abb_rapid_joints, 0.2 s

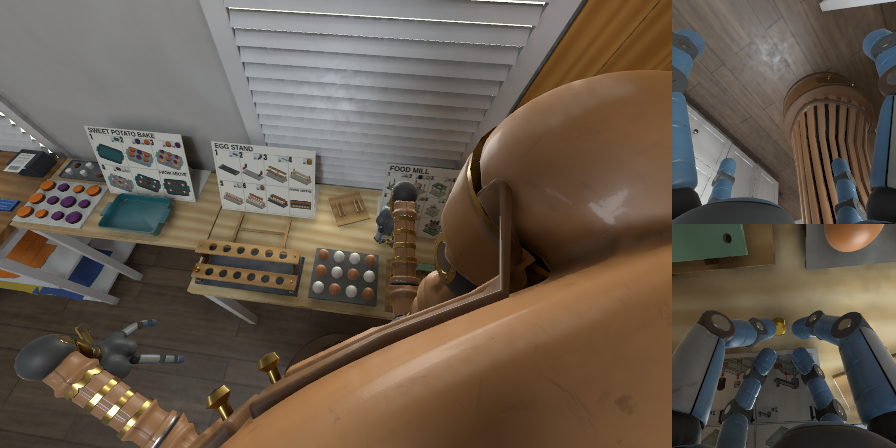R joints 32 -9 8 111 1 -102 -37, 373 -487 54, 0 0 -100, 100 -2 0, 31, tips 0 -25 178, 26 0 178, 0 26 179, -26 0 179. L joints -3 -6 27 118 3 -113 127, 435 417 131, 0 0 -100, 86 -50 0, 195, tips 0 110 179, 110 0 179, 0 -110 179, -110 0 179. Torso joints 563. Base. Camera 89 -37 991, 42 -28 -86, -56 -83 0
T_ROB_R: MoveAbsJ [31.5,-9.1,7.5,111.0,1.2,-102.2,-37.3], vmax, fine, tool0;
T_ROB_R: g_MoveTo 31.4;
T_ROB_R: Set_thumb [0.0,-25.4,178.3];
T_ROB_R: Set_index [25.7,-0.1,178.4];
T_ROB_R: Set_middle [0.5,25.6,178.6];
T_ROB_R: Set_ring [-26.0,-0.3,178.6];
T_ROB_L: MoveAbsJ [-2.7,-6.2,27.1,118.5,3.2,-113.0,126.8], vmax, fine, tool0;
T_ROB_L: g_MoveTo 195.4;
T_ROB_L: Set_thumb [0.0,109.8,178.8];
T_ROB_L: Set_index [109.8,0.0,178.8];
T_ROB_L: Set_middle [0.0,-109.8,178.8];
T_ROB_L: Set_ring [-109.8,0.0,178.8];
Set_torso [562.8];
Set_base [0.0,0.0,0.0];

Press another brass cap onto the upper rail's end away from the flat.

T_ROB_R: MoveAbsJ [35.2,-9.3,5.1,109.0,0.9,-100.1,-38.9], vmax, fine, tool0;
T_ROB_R: Set_thumb [0.0,-25.5,178.3];
T_ROB_R: Set_index [26.0,-0.1,178.0];
T_ROB_R: Set_middle [0.4,25.7,178.6];
T_ROB_R: Set_ring [-26.1,-0.3,178.6];
T_ROB_L: MoveAbsJ [-2.7,-6.2,27.1,118.4,3.2,-113.0,126.8], vmax, fine, tool0;
Set_base [-0.1,0.0,0.0];
